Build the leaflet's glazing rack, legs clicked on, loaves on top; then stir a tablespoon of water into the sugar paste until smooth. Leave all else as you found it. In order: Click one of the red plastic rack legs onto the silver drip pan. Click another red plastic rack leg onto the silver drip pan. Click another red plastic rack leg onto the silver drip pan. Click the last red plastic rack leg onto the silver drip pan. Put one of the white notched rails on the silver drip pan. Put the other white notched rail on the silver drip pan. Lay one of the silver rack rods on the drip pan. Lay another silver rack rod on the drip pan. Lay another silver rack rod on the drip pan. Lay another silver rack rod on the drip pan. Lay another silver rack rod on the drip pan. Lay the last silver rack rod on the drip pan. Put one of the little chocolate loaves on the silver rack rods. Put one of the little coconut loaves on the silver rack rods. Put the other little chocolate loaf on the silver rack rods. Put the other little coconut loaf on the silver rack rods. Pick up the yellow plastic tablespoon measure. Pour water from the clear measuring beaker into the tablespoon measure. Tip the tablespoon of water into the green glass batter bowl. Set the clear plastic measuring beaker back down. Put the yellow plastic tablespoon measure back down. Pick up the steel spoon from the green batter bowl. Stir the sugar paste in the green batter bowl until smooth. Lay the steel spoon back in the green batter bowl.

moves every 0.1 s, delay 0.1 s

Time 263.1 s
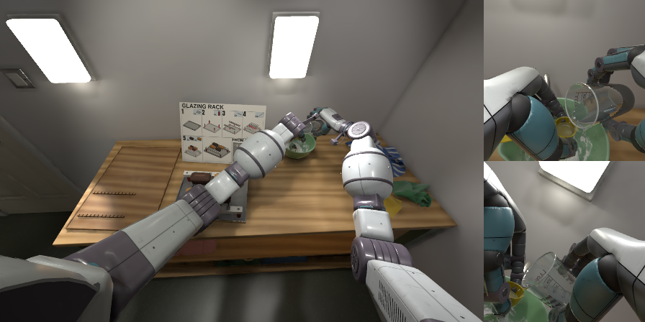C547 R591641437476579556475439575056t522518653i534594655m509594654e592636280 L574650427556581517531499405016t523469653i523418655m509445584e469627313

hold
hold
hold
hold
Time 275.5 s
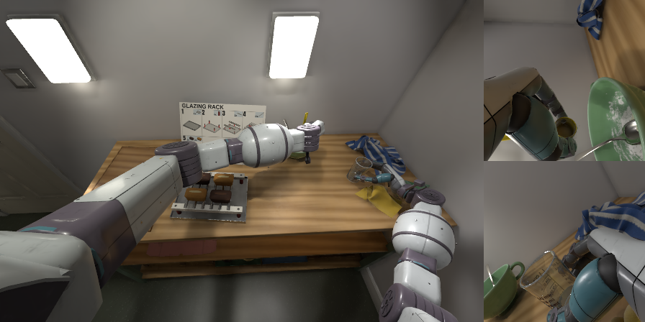C547 R640670387416535542545500589059t523516653i535596655m510595654e604646252 L575640427476558578411518459016t521468653i523418655m509446584e458601334

Rt499494500i500508500m500508500 L485492468490485475500t500493499m500499499e480528484
Rt499491500i499510500m500510500 L483495465490485475500i501507498m500499498e480532480
R504497498t499491500i499510500m500511500 L483496464490486475500t501492499i501508498m500499497e482534476
R510494495t499496500 L481497466490485475500t501491498i501509498m500500497e483534473
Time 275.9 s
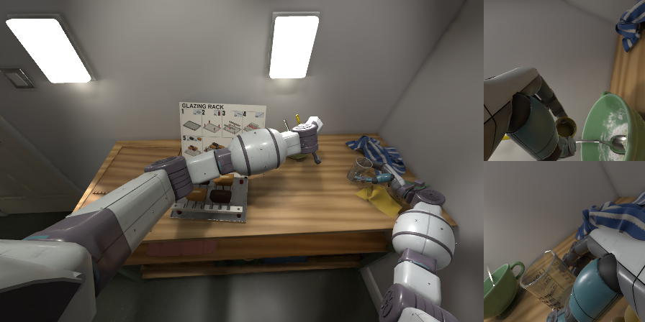C547 R640670387417535543545500589072t522510653i534603655m510602655e604646252 L570636414487576564432540439016t521468653i523418655m509445583e449612328

R519488490 L482498467490485475500m500500497e486534471
R526484485 L482501467490485476500e488535468
R529482483 L482508466490485476500e489538464
R528478486 L481510465490485475500e489538461
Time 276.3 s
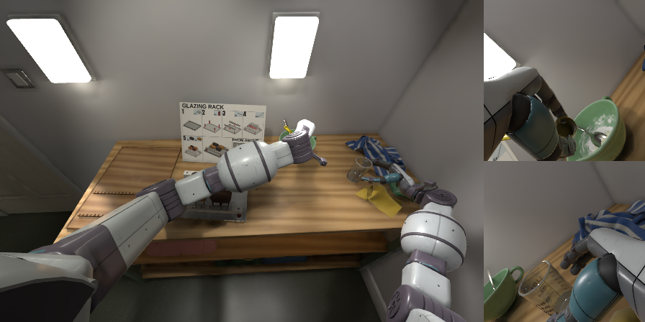C547 R649665383417535543545500589082t521506653i534609655m510609655e611644250 L562635398507587549467549419016t521467653i523418655m509445579e441630313

R520471491 L480514465490485475500e489537456
R511465494 L479516467490485475500e489536453
R506461497 L480521468490485475500e490535448
R504464497 L480528468490485475500e490534444
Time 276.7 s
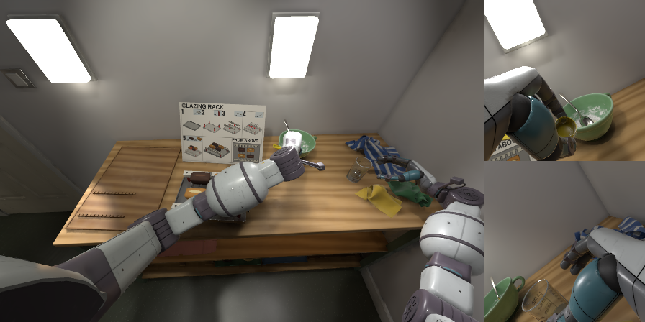C547 R656654379417535543545499589082t521506653i534609655m510609655e615642248 L556639385528587541498543410016t521467653i523418655m509445579e437641299

R503464500 L480532468490485475500
R503468501 L480536467490486475500
R502480501 L479541467490486475500
R500492500 L478543468490486476500e489521431
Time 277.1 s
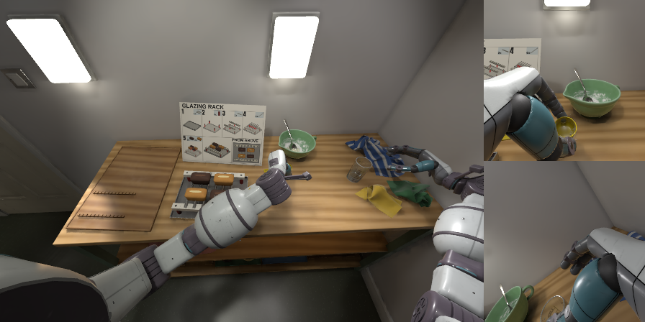C547 R658638379417535543545500589082t521506653i534609655m510609655e619639248 L547653370553576536533521408016t521467653i523418655m509445579e432657267

L482549473492488480500e490515440
L487553480494491486500t500493499i501508498m500499499e493509450
L492545490497495492500i501509498e497505467
L497531497i501508498e499502484
